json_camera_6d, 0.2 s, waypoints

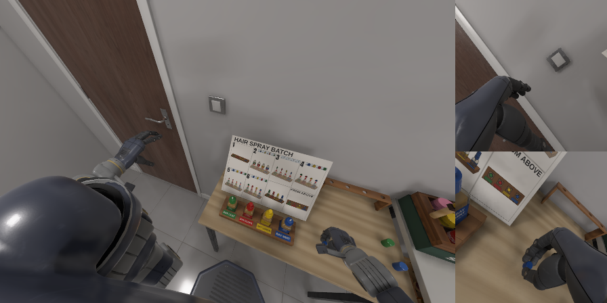R 390 366 606, 0 67 74, 38 -69 62, 7, tips 15 36 124, 24 56 125, 6 59 125, -10 40 62, -21 40 56. L -286 -5 597, 27 -1 96, -27 96 9, 96, tips 15 12 123, 21 -106 124, 4 -106 125, -13 -107 122, -28 -104 102. Base. Camera 732, 0 -67 -74
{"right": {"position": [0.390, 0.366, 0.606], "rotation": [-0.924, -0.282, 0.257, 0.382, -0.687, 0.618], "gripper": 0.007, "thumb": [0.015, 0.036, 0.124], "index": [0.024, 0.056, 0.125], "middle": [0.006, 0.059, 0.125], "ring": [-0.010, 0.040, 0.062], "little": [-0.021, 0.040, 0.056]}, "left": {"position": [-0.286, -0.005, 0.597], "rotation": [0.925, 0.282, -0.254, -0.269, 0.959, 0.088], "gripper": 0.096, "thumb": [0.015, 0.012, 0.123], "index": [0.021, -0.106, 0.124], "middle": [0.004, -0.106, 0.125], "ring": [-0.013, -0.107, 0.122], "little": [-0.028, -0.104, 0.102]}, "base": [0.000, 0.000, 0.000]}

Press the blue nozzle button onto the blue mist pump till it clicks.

{"right": {"position": [0.372, 0.334, 0.581], "rotation": [-0.937, -0.261, 0.233, 0.350, -0.701, 0.621], "gripper": 0.000, "thumb": [0.016, 0.045, 0.121], "index": [0.023, 0.051, 0.124], "middle": [0.006, 0.055, 0.123], "ring": [-0.010, 0.040, 0.059], "little": [-0.021, 0.040, 0.054]}, "left": {"position": [-0.286, -0.005, 0.597], "rotation": [0.925, 0.282, -0.254, -0.268, 0.959, 0.088], "gripper": 0.096, "thumb": [0.015, 0.012, 0.123], "index": [0.021, -0.106, 0.124], "middle": [0.004, -0.106, 0.125], "ring": [-0.013, -0.107, 0.122], "little": [-0.028, -0.104, 0.102]}, "base": [0.000, 0.000, 0.000]}
